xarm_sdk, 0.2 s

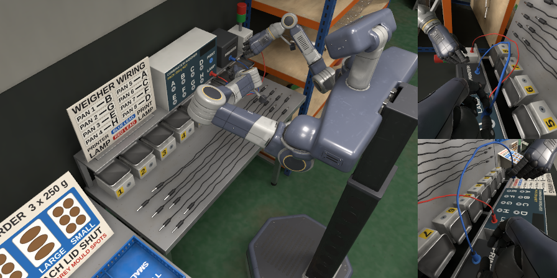R 595 -299 278, 71 -7 -70, 0 100 -10, 9, tips 18 30 106, 18 64 108, 6 43 74, -10 40 66, -21 39 60. L 528 -61 277, 68 15 -72, -20 98 1, 1, tips 15 -36 105, 22 -58 108, 7 -45 63, -10 -43 56, -22 -42 51. Base. Camera -145 917 1236, 42 -53 -74, -79 -62 -1
right.set_servo_cartesian([594.9, -298.5, 278.2, -172.2, 44.9, -174.3])
right.set_gripper_position(76)
right.move_thumb(18.1, 30.2, 106.2)
right.move_index(17.5, 64.2, 108.0)
right.move_middle(6.5, 43.4, 74.1)
right.move_ring(-10.3, 40.0, 66.1)
right.move_little(-21.2, 38.9, 59.7)
left.set_servo_cartesian([528.3, -60.6, 276.7, 179.3, 44.3, -168.9])
left.set_gripper_position(8)
left.move_thumb(15.2, -35.9, 105.4)
left.move_index(22.3, -58.1, 108.0)
left.move_middle(6.7, -45.4, 62.5)
left.move_ring(-10.3, -43.1, 55.6)
left.move_little(-21.8, -41.6, 51.1)
base.move(0.0, 0.0, 0.0)

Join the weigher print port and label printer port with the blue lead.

right.set_servo_cartesian([595.2, -298.6, 277.9, -172.2, 44.8, -174.3])
right.set_gripper_position(75)
right.move_thumb(18.4, 30.0, 106.0)
right.move_index(17.6, 63.3, 107.3)
right.move_middle(6.4, 43.5, 74.4)
right.move_ring(-10.3, 39.9, 66.1)
right.move_little(-21.5, 38.9, 59.7)
left.set_servo_cartesian([550.1, -86.2, 297.0, 179.8, 44.0, -176.0])
left.set_gripper_position(0)
left.move_thumb(19.3, -48.1, 99.0)
left.move_index(21.1, -43.8, 98.5)
left.move_middle(6.8, -45.5, 62.6)
left.move_ring(-10.6, -42.6, 55.8)
left.move_little(-21.2, -40.9, 51.4)
base.move(0.1, 0.0, 0.0)
